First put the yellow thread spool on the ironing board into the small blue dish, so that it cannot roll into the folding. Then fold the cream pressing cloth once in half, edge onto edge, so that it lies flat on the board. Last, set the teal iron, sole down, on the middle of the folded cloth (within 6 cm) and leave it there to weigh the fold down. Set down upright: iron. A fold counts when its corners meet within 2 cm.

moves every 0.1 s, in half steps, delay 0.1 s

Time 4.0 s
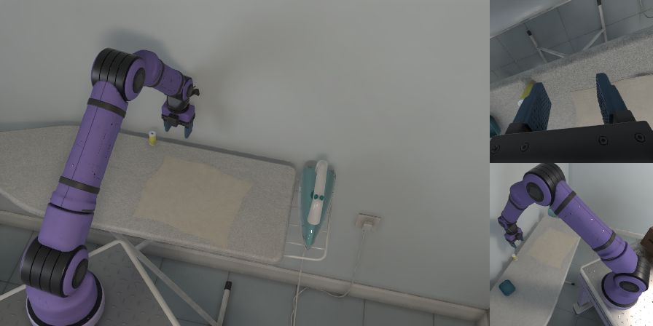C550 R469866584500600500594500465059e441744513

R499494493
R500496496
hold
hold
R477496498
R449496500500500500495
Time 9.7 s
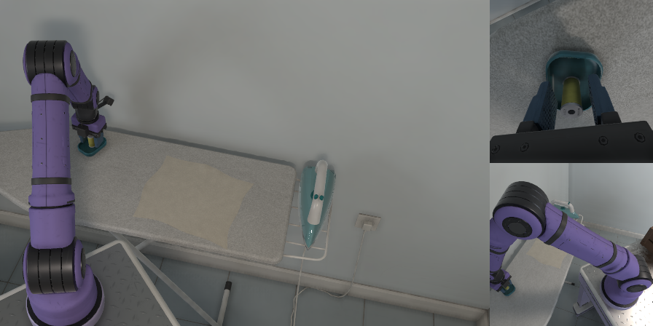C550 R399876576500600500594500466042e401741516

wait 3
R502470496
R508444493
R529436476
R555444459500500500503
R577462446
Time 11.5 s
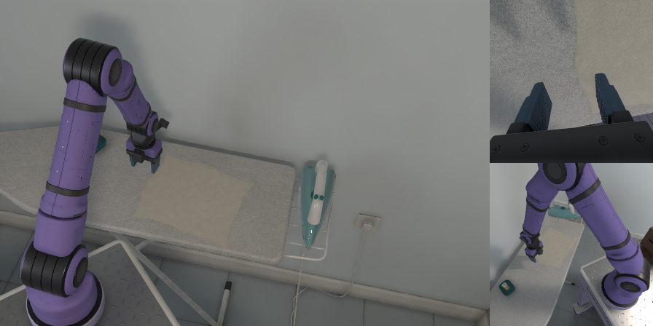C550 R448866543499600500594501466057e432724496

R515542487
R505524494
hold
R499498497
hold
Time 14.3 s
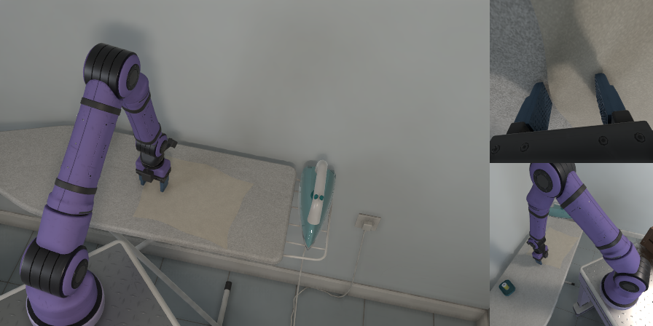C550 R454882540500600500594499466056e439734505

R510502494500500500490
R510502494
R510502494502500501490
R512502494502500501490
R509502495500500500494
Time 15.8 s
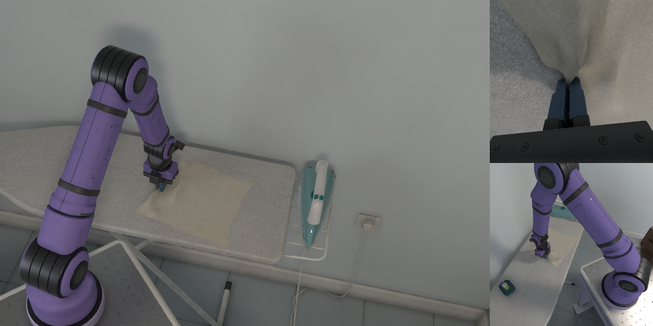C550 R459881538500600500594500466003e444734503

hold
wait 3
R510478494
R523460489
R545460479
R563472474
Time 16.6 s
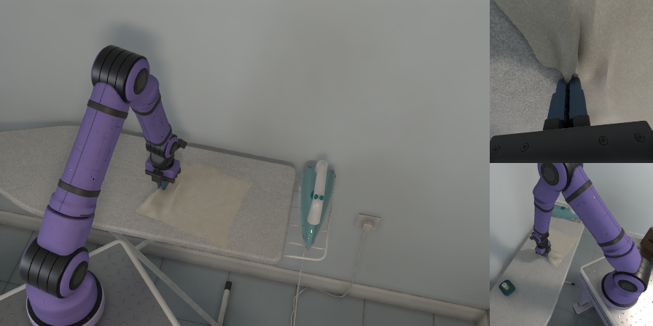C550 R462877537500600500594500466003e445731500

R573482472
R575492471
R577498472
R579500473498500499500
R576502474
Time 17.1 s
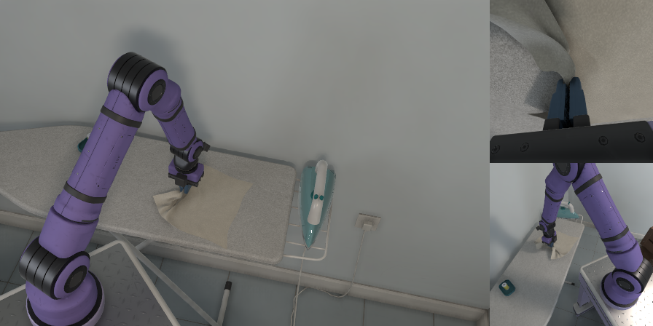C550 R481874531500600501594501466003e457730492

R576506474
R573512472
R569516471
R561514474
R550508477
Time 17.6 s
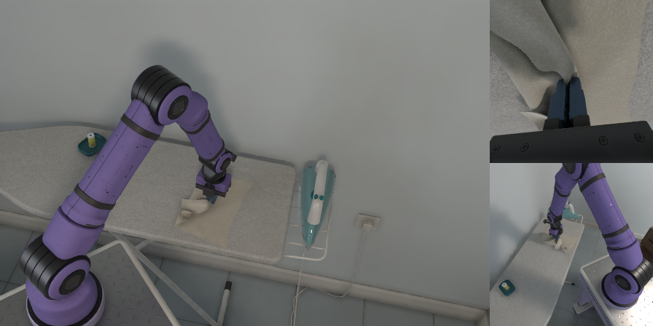C550 R500876525500600500594500466003e470735487

R539504483
R530502488
R520500490
R516498490501500498530
R512494493
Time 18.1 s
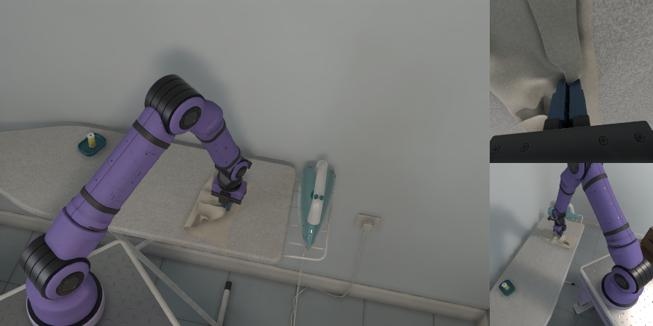C550 R512879521500600500594500466002e476737484

R510486494500500500500
R504466495
R498450499500502500500
R487452500500516500500
R479468501499530497500
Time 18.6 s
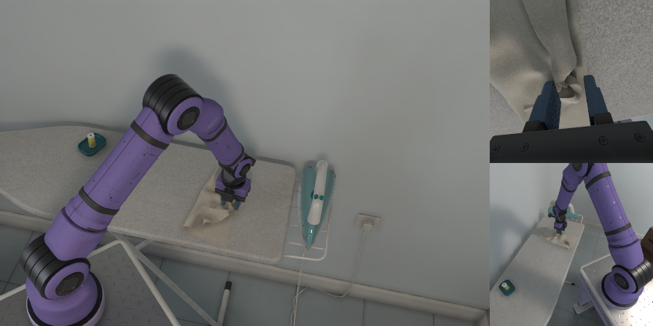C550 R514872520500600500594500465032e474734481

R477482502497536496500
R474490503497536496497
R474498503499536497500
R474500503498538499494
R475500501496538498500
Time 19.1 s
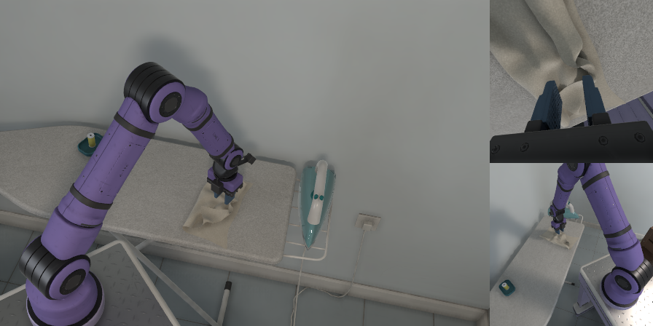C550 R508868521502600498578497438029e464730486

R475502501497536496494
R474504503499536497500
R475506501499536497495
R479514501497536496500
R482520500497532496500
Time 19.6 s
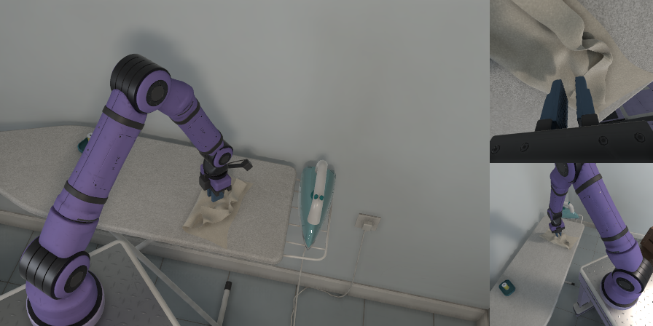C550 R501869522503600494551494414014e456730493

R489514499498520499500
hold
hold
hold
hold
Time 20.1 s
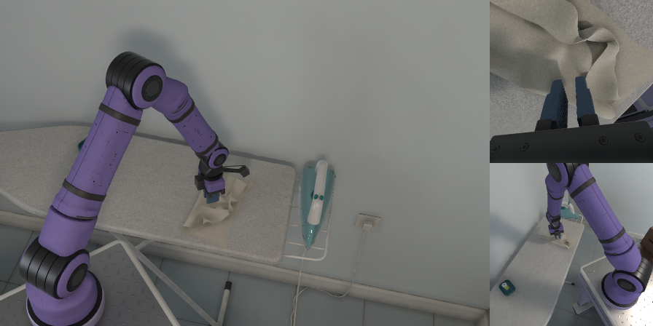C550 R499873522503600492537492408014e453733497

R501500503500486500486
R503500508500470500500
R502500510500466500500
R501500507502466501500
R502502505502466501500
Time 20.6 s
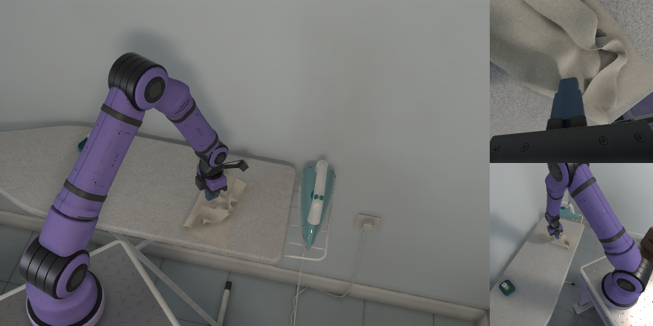C550 R499873524504600493553492415000e455733497

R502500505500466500500
R499500506501466498500
R502502505501466498500
R502502505500466500500
R500502504500466500500
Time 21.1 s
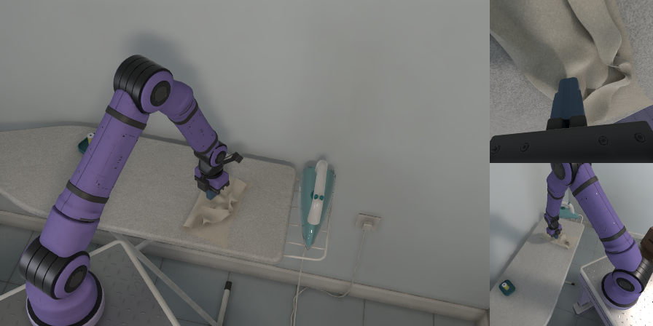C550 R500874527507600495579492439000e458733495

R501502503500466500500
R501504503500466500500
R500504504500466500500
R501504503500466500500
R501506503500466500500
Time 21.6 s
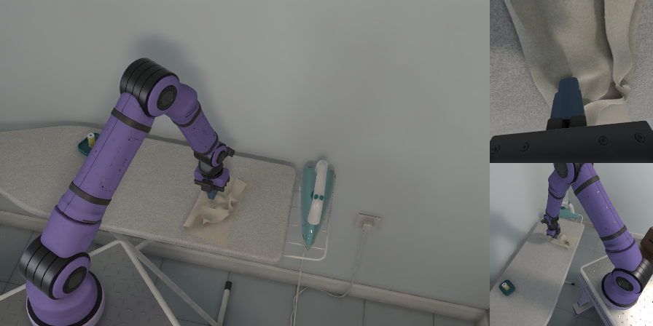C550 R500876528508600497594492468000e461734494

R500508504500466500500
R500512504500470500500
R501516503500476500500
R501520503
R502518501500496500500
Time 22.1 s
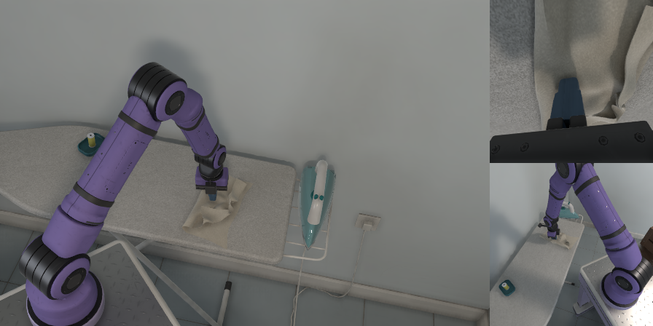C550 R500880530508600499600492494000e466737493

R508510497
R518502495500500500513
R522500495
R522500495501502503529
R520502494
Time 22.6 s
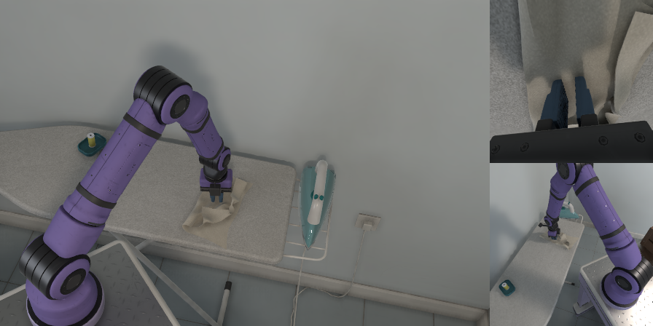C550 R504881530508600499600492495014e469739493

R520502494501500503519
R522502495501500503500
R520504496501500503519
R522502495499500502500
R518504495499500502525
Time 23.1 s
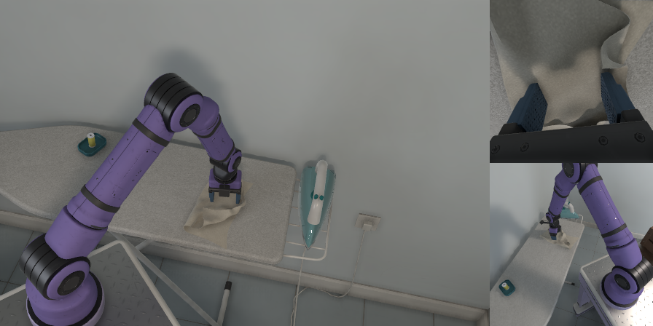C550 R510881530504600500600496495070e475740489

R520500494
R515498496
R521494497
R527486495
R518466495501502498500
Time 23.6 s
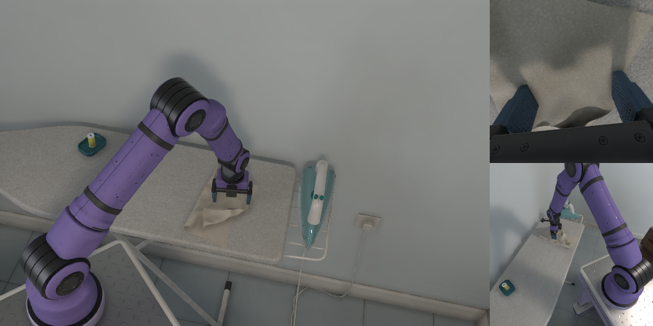C550 R516881530503600500600497495094e478742487

R504448495501506498500
R495452497500518500500
R491462496498532499497e475476497
R487474494499538497500e471480504
R482480491501538498487
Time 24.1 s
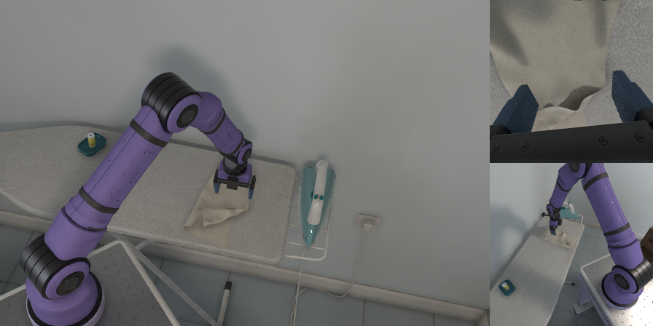C550 R516870529504600499597496478091e474736484

R478488490500538500500
R478492490498538499488
R478496490498536499500
R478498490500536500487
R478500490501538498500
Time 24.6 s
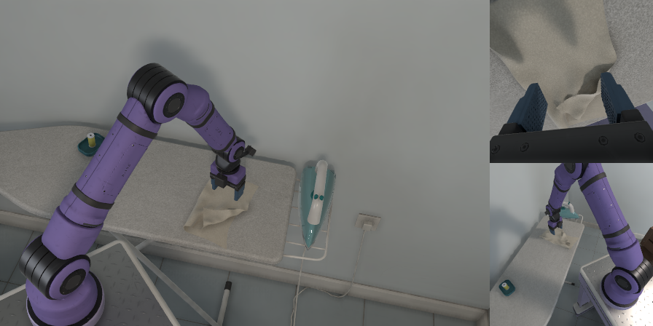C550 R511868527504600497585495448069e466732487

R478498490499538497486
R477498492498538499500
R477500492500538500486
R476502489501536498500
R476504489499538497486
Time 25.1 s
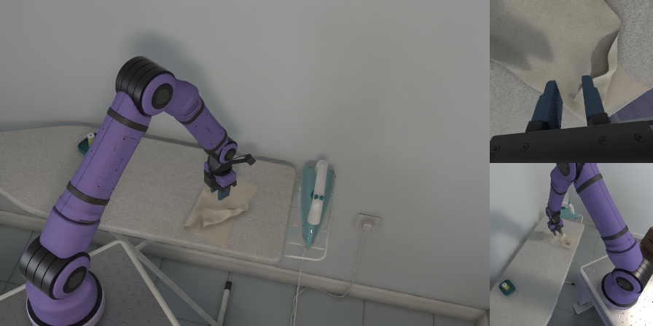C550 R504869525504600494558493419028e460731491

R478512490498538499500
R484518492500534500500
R490512493500520500500
hold
R499498497500502500500
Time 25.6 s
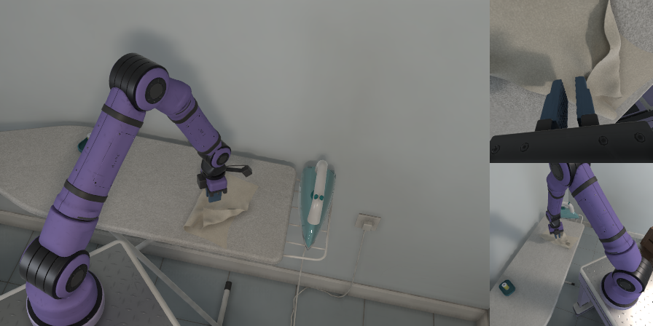C550 R500872523503600493534492406014e455733496

hold
hold
R499514497500498500486
R499530497500496500500
R499536497
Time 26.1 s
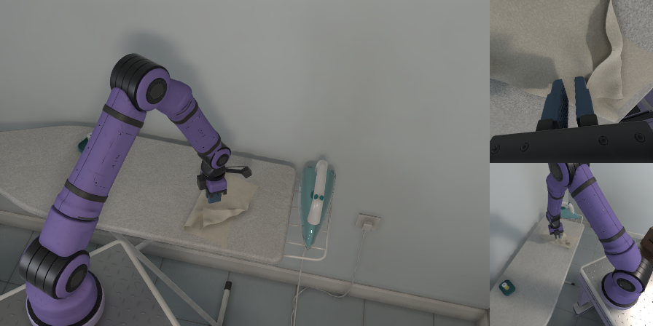C550 R500875523503600492535492407002e456734497

R499530497
R499522497
R500516496
R503506488
R507500481500498500513
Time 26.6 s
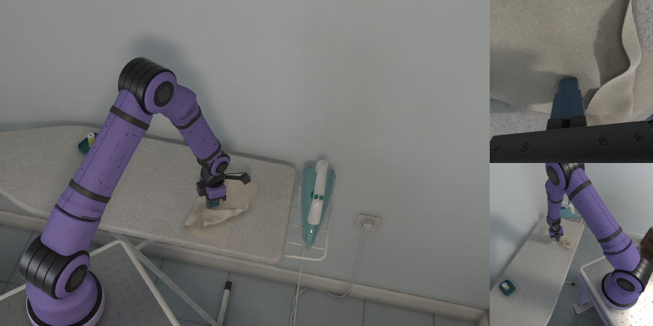C550 R500881523503600492535492407000e459739500

R507500477502498501500
R507500477503500499520
R507500475503500499500
R506502478504500502519
R507502475504500502500
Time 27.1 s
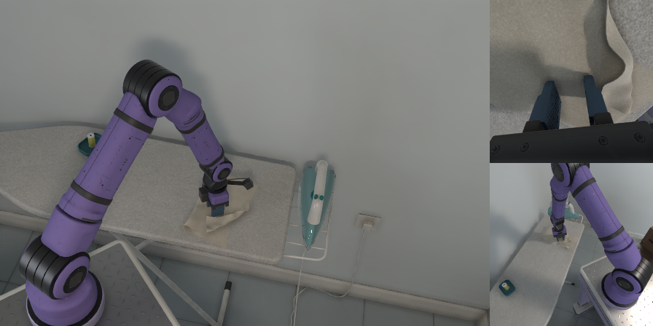C550 R502881518503600494536494407032e463737496

R507502477502500501519
R507502475502500501500
R506502478502500501525
R507498477
R504496482
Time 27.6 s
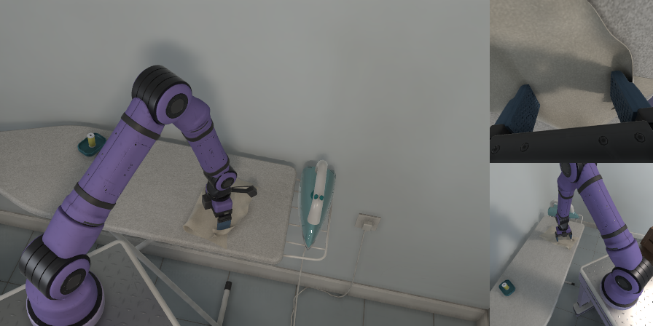C550 R505881512501600497536497407094e468736490

R507492477
R508486473
R505466480
R500448487500496500500
R493446488500482500500
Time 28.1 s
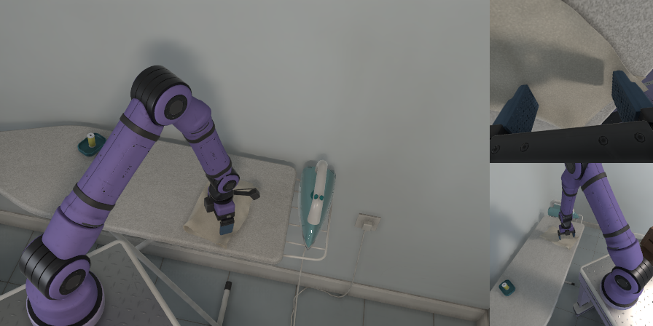C550 R506876507501600497536497407094e468733487

R492454485500470500500
R492464483502464501500
R492468481502462501500
R488472479502464501500
R488476479499464502500
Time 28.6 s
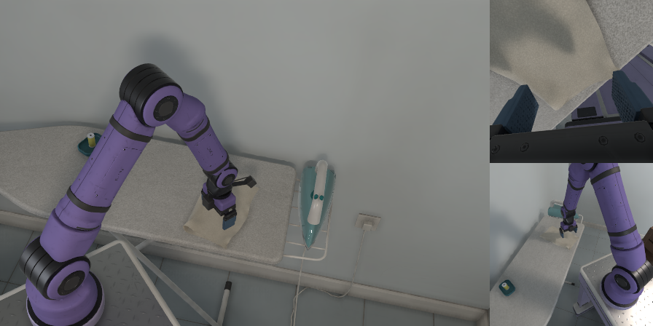C550 R505866504501600498560498420094e464724477

R489478477499464502500
R487478476502462501500
R486478473502464501500
R484480473501464503500
R483478470501464503500
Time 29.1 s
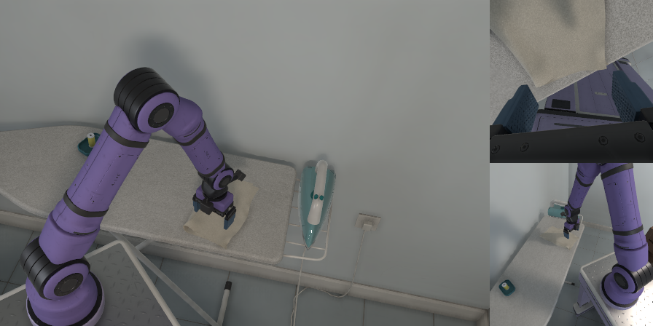C550 R501860497501600499585499448094e463718467

R484478468502466501500
R491484478500480500500
R496494489500494500500
hold
hold
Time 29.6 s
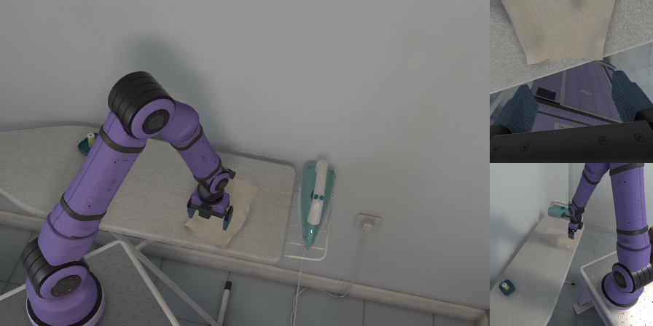C550 R498857492500600500594500466094e462715460

hold
hold
R498498499
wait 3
R508508519500500500489
R520516543500500500464
R527524564
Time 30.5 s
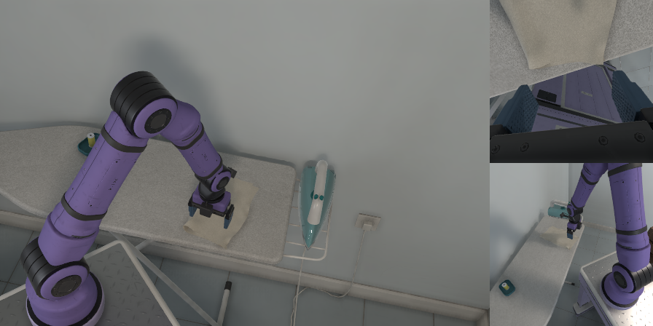C550 R500858496500600500594500466084e463716461

R535528576500500500460
R538534584500500500473
R539534587501500498483e536552555
R536534583e533552551
R531536574e528552549
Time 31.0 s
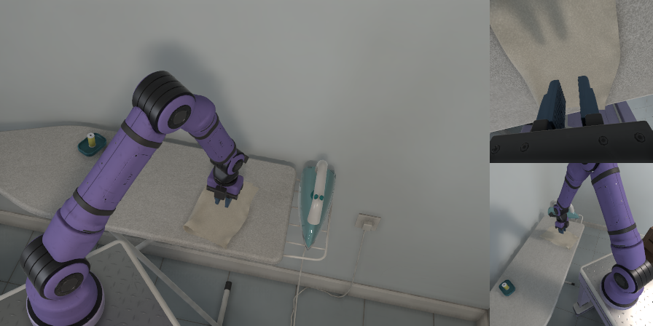C550 R509867518500600500594500465020e471727476

R524542558e525550545
R519544540e522548537
R510540520e518538526
R504532506e514528518
R502518501e506514510
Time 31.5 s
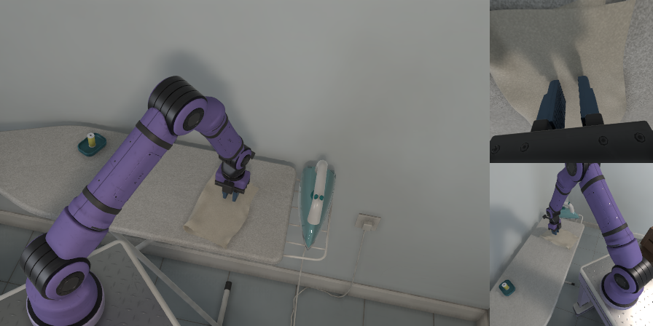C550 R514879530500600500594500465020e477740487

hold
hold
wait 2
R498500495
R498502495
R499504497
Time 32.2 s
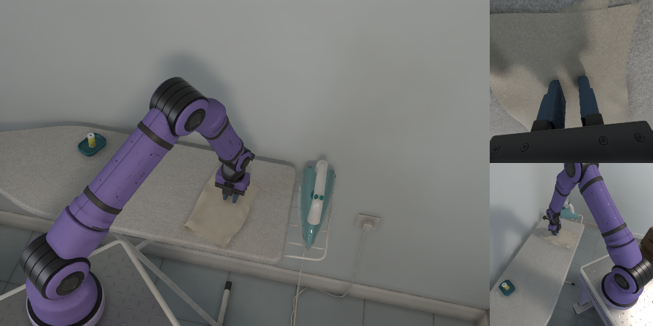C550 R514880530500600500594500465020e478742488

R499504497
R499504497
R499498497
hold
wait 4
R495498502500496500500
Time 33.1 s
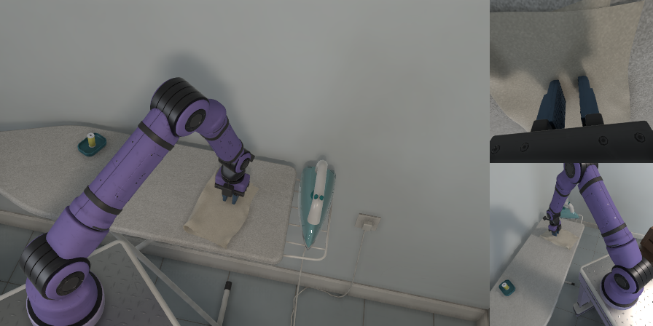C550 R514881530500600500594500465020e478743488

R489498508500492500500
R486498511500490500500
R487498509500492500500
R493498506
hold
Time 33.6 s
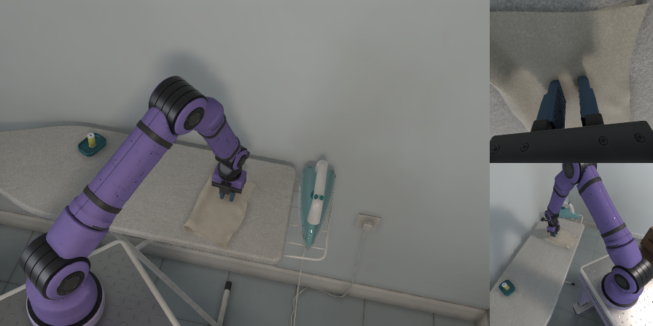C550 R512881533500600500596500472020e477743489

R499498497
hold
R499494497
R502474496
R503450493502500501508
R509428482502502501500
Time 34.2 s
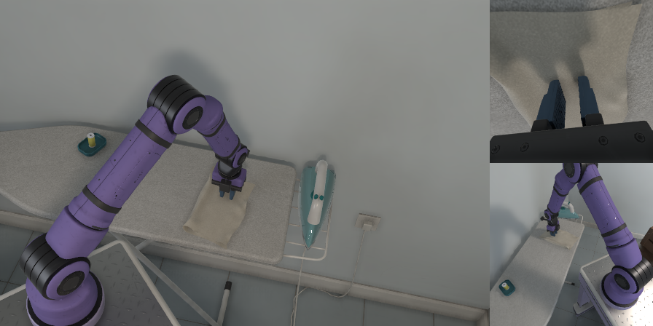C550 R512878533500600500596500472022e477741489

R516416470500504500527
R523418460500506500500
R526430455500506500521
R524446458500506500500
R519458465
